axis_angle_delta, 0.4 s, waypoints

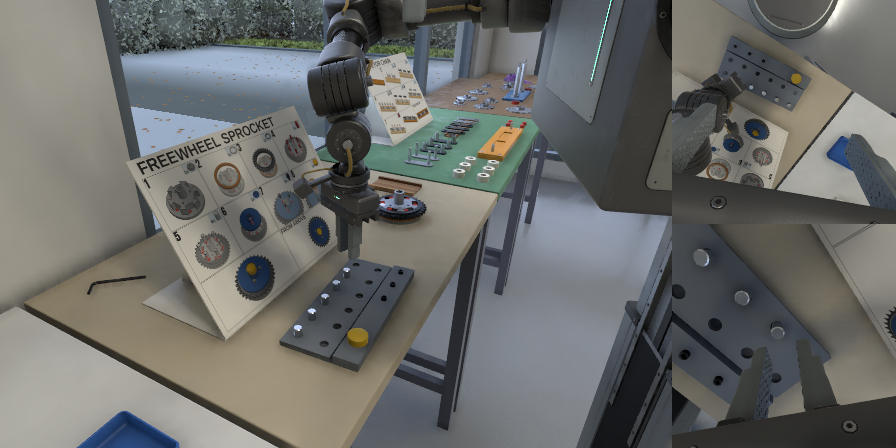R 412 -116 946, 0 -1 -100, 72 -69 0, 23. L 317 17 1345, 0 0 -100, 0 100 0, 110. Base. Camera 296 588 1358, 17 -87 -45, -98 -19 0

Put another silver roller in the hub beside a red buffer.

right position: 0.1 0.9 -1.5; rotation: 0.62 -0.76 -0.21 0.3
left position: 0.0 -0.1 0.0
base: 0.0 0.0 0.0
